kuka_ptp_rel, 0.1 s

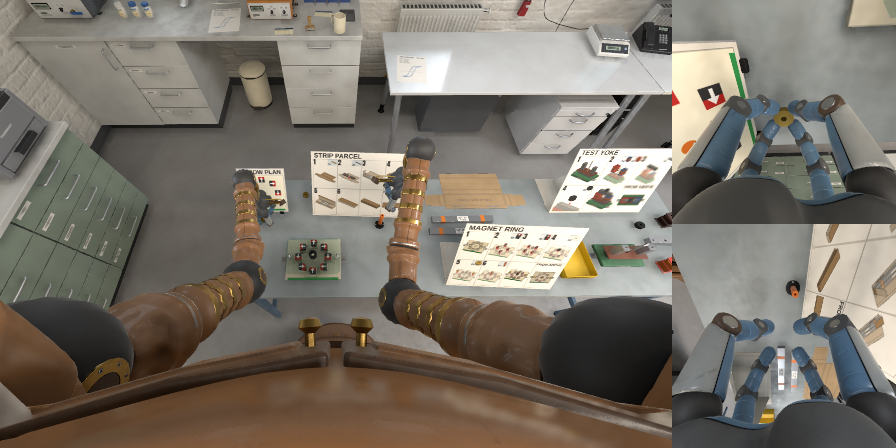R joints -41 18 51 96 -14 -107 32, 627 -237 236, 0 0 -100, 71 -71 0, 46, tips 0 -32 179, 32 0 179, 0 33 179, -32 0 179. L joints -10 20 28 62 -9 -79 29, 659 319 50, 0 0 -100, -73 -68 0, 25, tips 0 22 178, 22 0 178, 0 -23 178, -23 0 178. Torso joints 742. Base. Head 0 63. Camera 101 1 1105, 45 0 -89, 0 -100 0

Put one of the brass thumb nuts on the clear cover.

L: PTP_REL {A1 -0.58, A2 -0.38, A3 0.38, A4 1.57, A5 0.09, A6 -1.18, A7 2.45}
L: GRIP(10.3)
